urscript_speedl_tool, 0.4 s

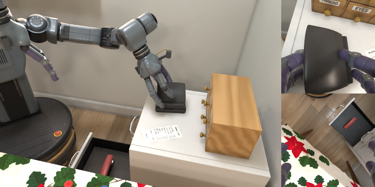R -342 380 539, 0 100 0, 85 0 52, 151, tips 22 -87 176, 22 87 176, -22 87 176, -22 -87 176. L 103 546 690, 52 83 -22, -15 -17 -97, 32, tips 23 28 172, 22 -24 174, -22 -57 175, -22 58 176. Camera 1048, 0 62 79, 100 0 0

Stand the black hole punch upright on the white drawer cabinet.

speedl(in_tool([0.000, 0.000, 0.000, 0.00, 0.00, 0.00]), a=5) # right
rq_move(0) # right
set_thumb([0.000, 0.000, 0.000]) # right
set_index([0.000, 0.000, 0.000]) # right
set_middle([0.000, 0.000, 0.000]) # right
set_ring([0.000, 0.000, 0.000]) # right
speedl(in_tool([0.000, 0.000, 0.000, 0.00, 0.00, 0.00]), a=5) # left
rq_move(106) # left
set_thumb([0.000, 0.078, 0.008]) # left
set_index([0.000, -0.094, 0.003]) # left
set_middle([0.000, -0.042, 0.001]) # left
set_ring([0.000, 0.046, 0.000]) # left
